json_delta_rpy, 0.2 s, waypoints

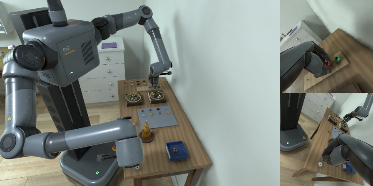R 510 -208 854, 0 0 -100, -40 92 0, 0, tips 17 43 122, 24 53 124, 6 49 124, -14 43 56. L 359 410 790, 0 0 -100, 56 -83 0, 13, tips 17 -31 123, 25 -62 124, 6 -58 124, -13 -40 66. Base. Camera 709 -512 1441, -37 72 -59, 89 45 0

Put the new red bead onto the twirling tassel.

{"right": {"position": {"x": -0.2, "y": -0.3, "z": 0.1}, "thumb": {"thumb_x": 2.1, "thumb_y": 12.6, "thumb_z": -5.2}, "index": {"index_x": -0.9, "index_y": -7.4, "index_z": -2.9}, "middle": {"middle_x": 0.0, "middle_y": -5.4, "middle_z": -2.7}, "ring": {"ring_x": 0.1, "ring_y": 0.0, "ring_z": -0.1}}, "left": {"position": {"x": 0.1, "y": 0.0, "z": 10.9}, "grip": 0.00, "thumb": {"thumb_x": -0.1, "thumb_y": -6.2, "thumb_z": -1.9}, "index": {"index_x": 0.1, "index_y": 4.3, "index_z": -0.9}, "middle": {"middle_x": 0.0, "middle_y": 2.6, "middle_z": -1.3}, "ring": {"ring_x": 0.0, "ring_y": 0.0, "ring_z": -2.6}}}
